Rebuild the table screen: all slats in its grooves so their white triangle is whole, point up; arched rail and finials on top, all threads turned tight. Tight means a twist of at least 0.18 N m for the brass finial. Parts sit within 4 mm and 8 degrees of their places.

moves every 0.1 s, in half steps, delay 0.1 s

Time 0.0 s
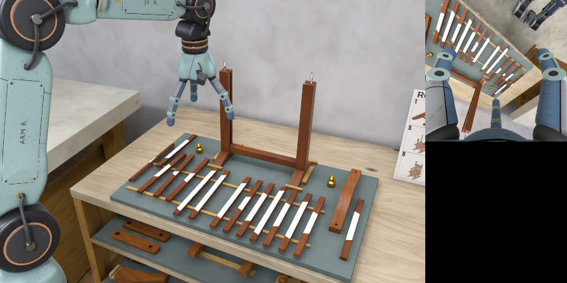C530 R488606472500600500406500535142t500418647i571541647m429541647e423536415

hold
R500496500
R500484500e500484500
R500466500e500466500
R501454502e500456500
R501448502500500500500e500456500
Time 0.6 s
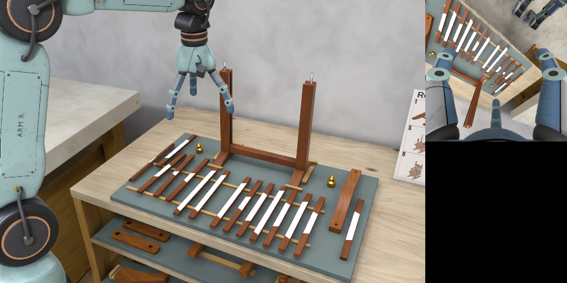C530 R488601472500600500406500535142t500418647i571541647m429541647e423532414

R500448500e499456498
R500452500e500456500
R501460502e500456500
R501462502e500454500
R500460500e500452500
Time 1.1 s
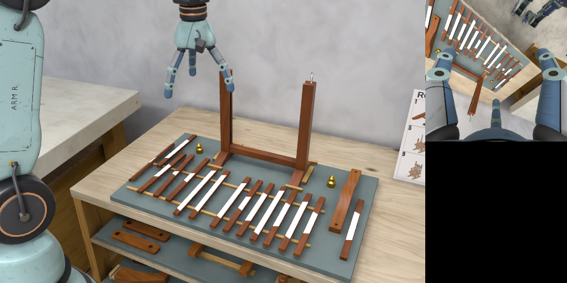C530 R488587472500600501406500535142t500418647i571541647m429541647e423520414

R500462500e502452499
R500472500e502452499
R499488498e503462500
R499500498
R499504498
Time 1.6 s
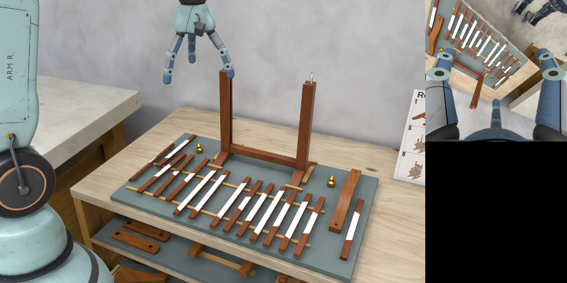C530 R488580472500600500406500535142t500418647i571541647m429541647e424507414

hold
hold
hold
B501498499
B503494498
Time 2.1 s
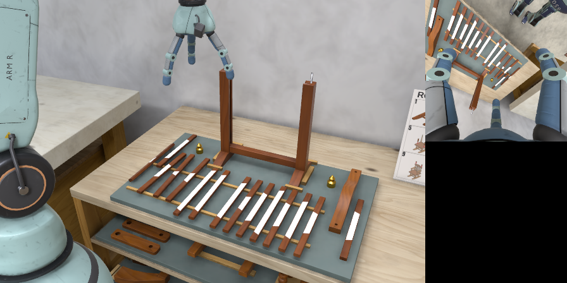C530 R488581472500600500406500535142t500418647i571541647m429541647e424507414

B505489496
B507484494
B509478493
B512474492
B513471490
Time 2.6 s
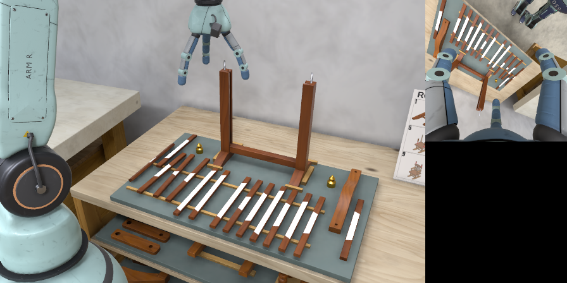C530 R498580471501600500407500536142t500418647i571541647m429541647e432507414

B514468488
B515466488
B515464488
B515464488
B515465488
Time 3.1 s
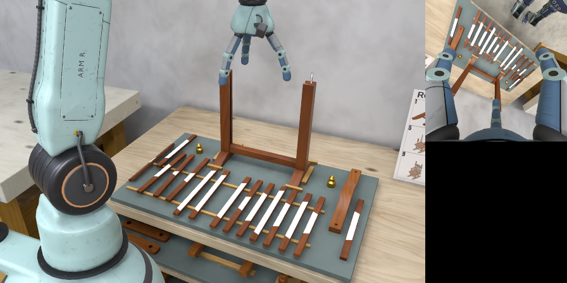C530 R522581467501600500409500541142t500418647i571541647m429541647e452507414

B515467488
B513470489
B512473491
B510477492
B508482493
